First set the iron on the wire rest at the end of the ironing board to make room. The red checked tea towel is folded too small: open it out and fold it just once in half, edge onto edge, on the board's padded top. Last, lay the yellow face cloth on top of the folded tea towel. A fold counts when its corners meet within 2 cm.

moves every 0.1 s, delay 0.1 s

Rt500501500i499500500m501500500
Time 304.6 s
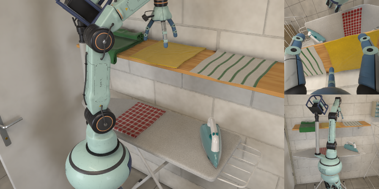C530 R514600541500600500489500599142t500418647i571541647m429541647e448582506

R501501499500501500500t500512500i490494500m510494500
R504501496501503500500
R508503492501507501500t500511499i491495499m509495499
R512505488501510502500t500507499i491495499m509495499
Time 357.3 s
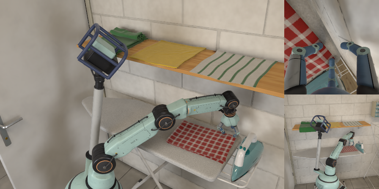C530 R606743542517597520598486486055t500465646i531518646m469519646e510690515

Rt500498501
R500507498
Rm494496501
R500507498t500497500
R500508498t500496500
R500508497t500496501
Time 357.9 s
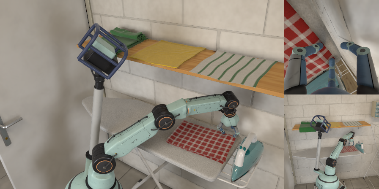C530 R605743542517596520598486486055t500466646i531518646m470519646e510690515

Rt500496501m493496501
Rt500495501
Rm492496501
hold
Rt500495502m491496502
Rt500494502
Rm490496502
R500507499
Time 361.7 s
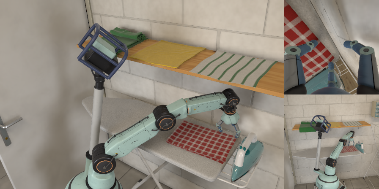C530 R606740543516597520598486486082t500451647i538522646m452525647e511691515

R501499502
hold
R500500500m502499500
hold
hold
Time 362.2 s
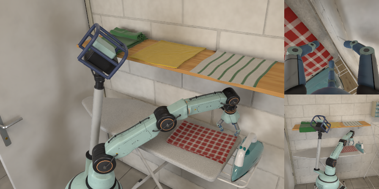C530 R606739544516597520598486486074t500455647i539523646m461522647e512693516

R499503500498499501500
R498506501496498502500
R498509502495498503500
R498509502496498503500
R499508501
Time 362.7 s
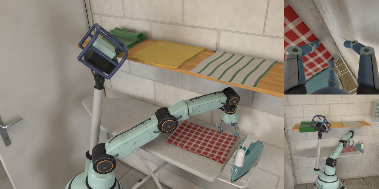C530 R605741544513598516599489489074t500455647i539523646m461522647e514698518

R499505500499499500500
R500503500
hold
Rt500499500
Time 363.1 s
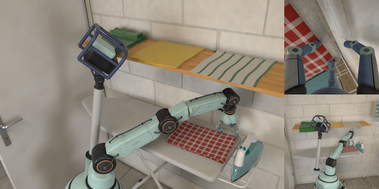C530 R605743544512598514599489491074t500456646i539523646m461523647e514699518

Rt500504500i496497500m504497500
hold
R500503499t500505500
Rt500505500i496498500m504497500
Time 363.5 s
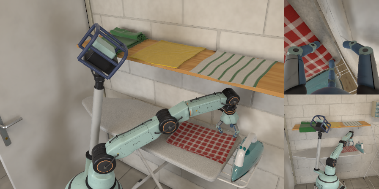C530 R605743544512598514599490491069t500458646i536520646m463522647e514699518

Ri496498500m504497500
Rt500505500i496498500m504497500
Ri496498500m504497500
Rt500505500i496498500m504497500
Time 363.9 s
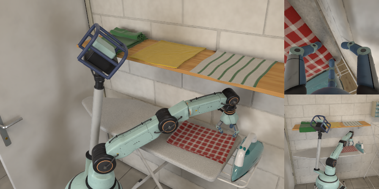C530 R604743544511598514599490491061t500461646i532518646m466520647e514698518

Rt500505500i496498500m504497500
Ri496498500m504497500
Rt500505500i496498500m504497500
Rt500505500i496498500m504497500
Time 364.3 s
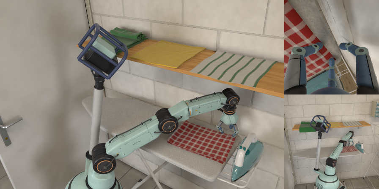C530 R604743544511598514599490491053t500465647i527516646m469519647e514698518

Rt500505500i496498500m504497500
Rt500505500i496497500m505497500
Rt500505500i496497500m505497500
Rt500506500i496497500m505497500
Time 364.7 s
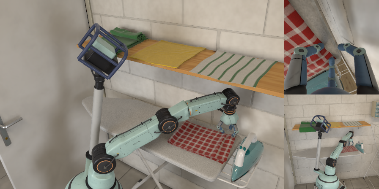C530 R605743544511598514599490491044t500469647i523513646m473516647e514698518

Rt500506500i496498500m505497500
Rt500506500i496498500m505497500
Rt500506499i496498500m505496499
Rt500507499i496498500m505496499
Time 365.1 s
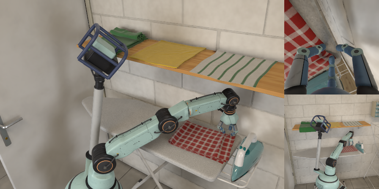C530 R604743544511598514599490491033t500474647i519511647m478514647e514698518

Rt500506499i496498500m505497499
Rt500506500i496498500m504497500
Rt500505500i496497500m504498500
Rt500505500i496497500m503498500
